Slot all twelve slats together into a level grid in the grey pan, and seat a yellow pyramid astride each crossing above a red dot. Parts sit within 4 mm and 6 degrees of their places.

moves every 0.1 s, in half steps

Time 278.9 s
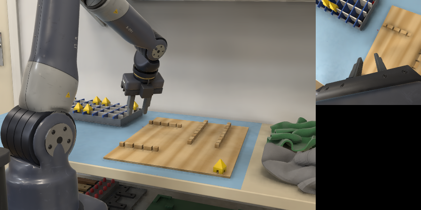C514 R488574521485590540593500536037e455471444

R549502439498528500500
R550502437500528498500
R552502435500528498500
R552502437498528500500
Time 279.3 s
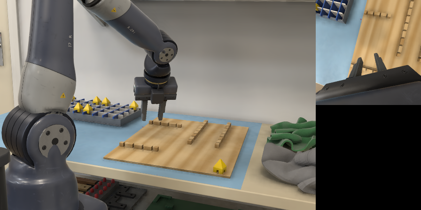C514 R499574507494590542599500515037e454470437

R552502437498528500500
R554500435500528500500
R554500435500530500500
R554500437498530498500
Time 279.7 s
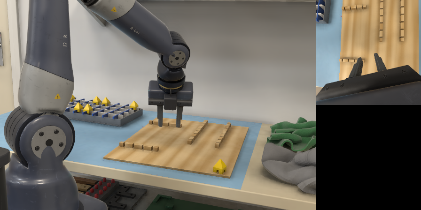C514 R511574493503590543600501492037e453469433

R551500439498528498500
R549500439500528500500
R552500437500528500500
R552500435498528498500
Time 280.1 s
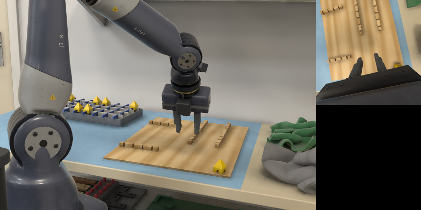C514 R523574479512590541596501471037e454469431

R554502435498528498500
R552502437498528500500
R552502437500528500500
R549502441500526500500
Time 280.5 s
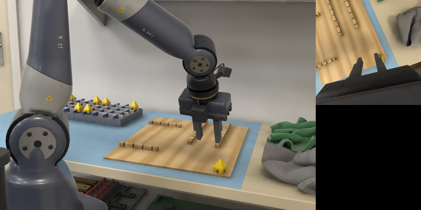C514 R534575465520590538588501452037e457470430

R540508454498522500500
R527514467498518498500
R514522481
R505526491
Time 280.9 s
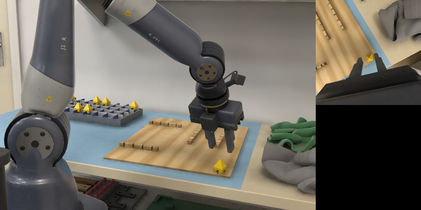C514 R540579459524591535582500443037e461471429

R502526498
R500520498
R498510500
hold
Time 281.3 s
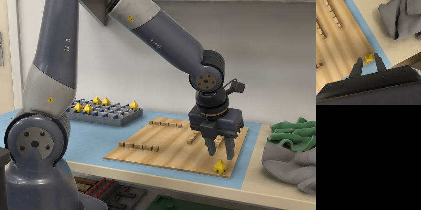C514 R540582459524591535582500443037e464471429

R500500500
hold
hold
hold
R498500502
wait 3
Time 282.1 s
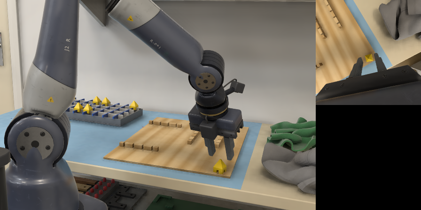C514 R540582459524591535582500443037e464471430

R500508500
R498518500500502500500
R498522502
R498522502500502500500
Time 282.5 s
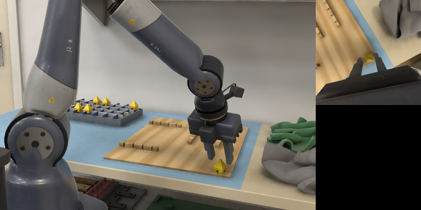C514 R539585459525591534582500442037e466472430

R498522502
R498520502
R500516500
R500512498
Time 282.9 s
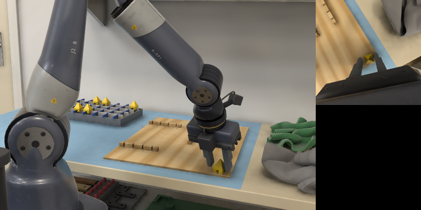C514 R539590460525591534581500442037e470473431

hold
R500502500
R500500500500500500479
hold
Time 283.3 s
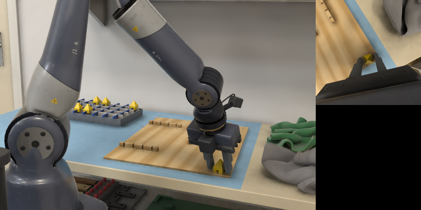C514 R539591459525591534581500442032e471473431

hold
hold
hold
hold
R500490500
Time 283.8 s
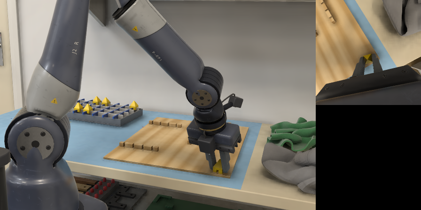C514 R539591459525591534581500442024e471473431

R498480500
R498470498
R500464498
R498460500
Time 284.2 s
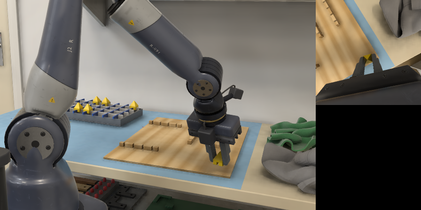C514 R539585459525591534581500442024e466472430

R496462504
R490472517
R481482532500498500500
R470492547500496500500
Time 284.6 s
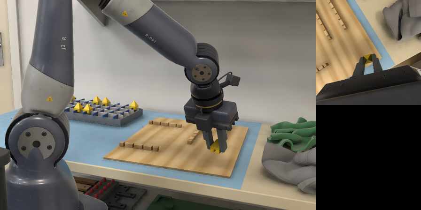C514 R537579463525591534582499442024e459470430

R465498557
R460500564502496502500
R456500566
R452500565500496500500
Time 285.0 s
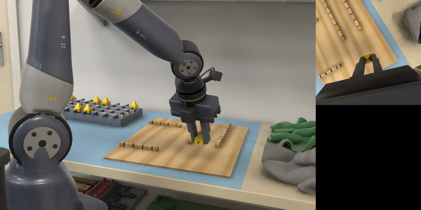C514 R528578476523591535583500444024e455470432

R452500565500496500500
R456498562502496500500
R457498562502496500500
R457498562500496500500
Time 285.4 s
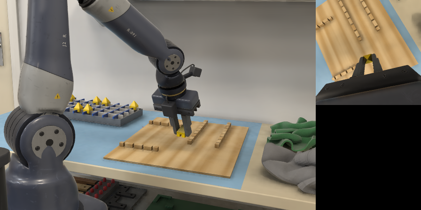C514 R518578490523591536585500447024e452469433

R457500562500496502500
R457500562502496502500
R457500562502494500500
R456500564
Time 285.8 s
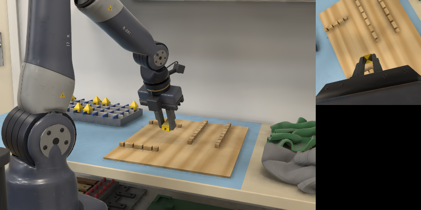C514 R508578504522591536586500449024e452470436

R454500564500496500500
R454500564500496502500
R456498564502496502500
R456500562500496500500
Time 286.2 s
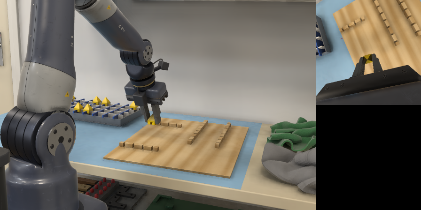C514 R498579518520591537587500452024e452470442

R456498562500496500500
R456496562502496502500
R456496562502496502500
R456498562500496500500
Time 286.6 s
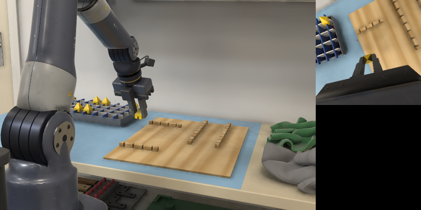C514 R488578533519591538589500454024e452472449

R456500562500496500500
R456500562500496500500
R457500562502496500500
R459500560502496500500
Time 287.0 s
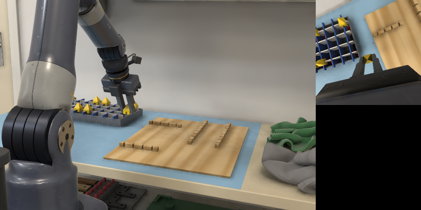C514 R478578547519591538590499456024e450475458

R461500556500496502500
R466500547500496502500
R475502536
R486508521502498500500
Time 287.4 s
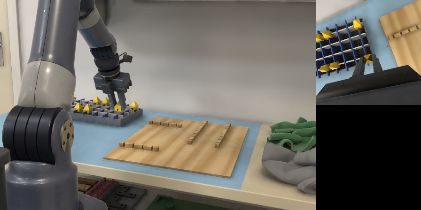C514 R470579557517591538591500458024e449478466

R491514511
R496516502
R500514500500500500500
hold
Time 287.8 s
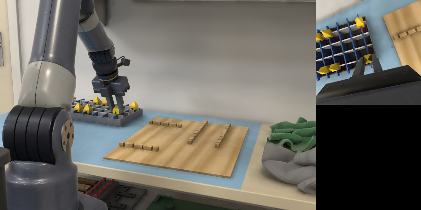C514 R469582559517591539591500459024e449479469

hold
hold
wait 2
R502498496
hold
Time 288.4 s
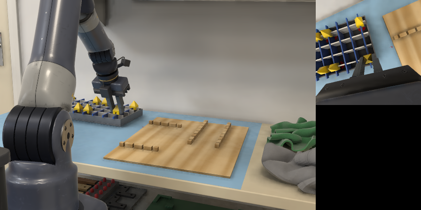C514 R469582559517591539591500459024e449479469

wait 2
R500500500
R500502500
R500504500
R500504498
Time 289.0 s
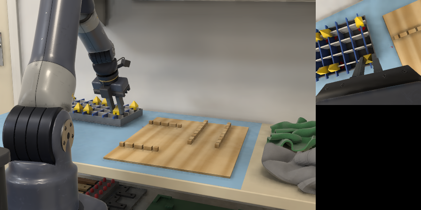C514 R469583559517591539591500459024e449479469

R502504498
R502504500
R500504498
R500502498
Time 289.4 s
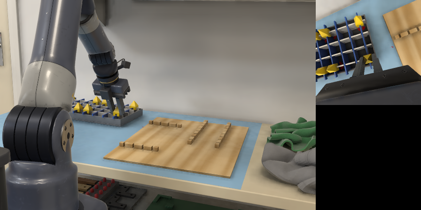C514 R469584559517591539591500459024e449480470

hold
hold
hold
R500498498500500500514
R500498498500500500507
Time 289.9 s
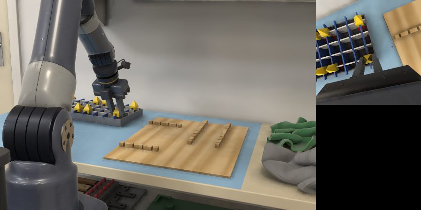C514 R469584559517591539591500459026e449480470

hold
hold
hold
hold
R499490494
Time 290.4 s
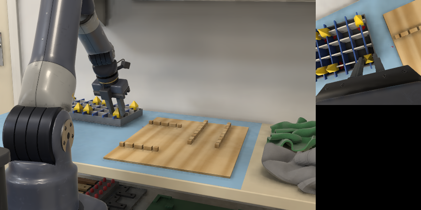C514 R469584559517591539591500459031e449480470

R497480490
R495470486
R494466482
R494464480
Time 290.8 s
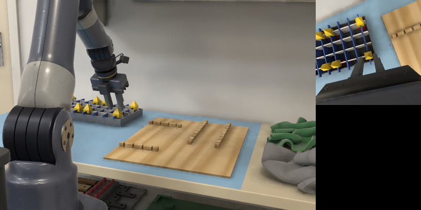C514 R468579556517591539591500459031e448477465

R494462480500500500540
R492460477500500500540
R487458471500500500540
R483454463500500500540
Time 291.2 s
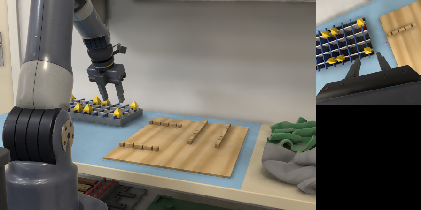C514 R466570551517591539591500459055e446474456

R478450458500500500540
R482454459500500500540
R487462467500500500537
R492474477
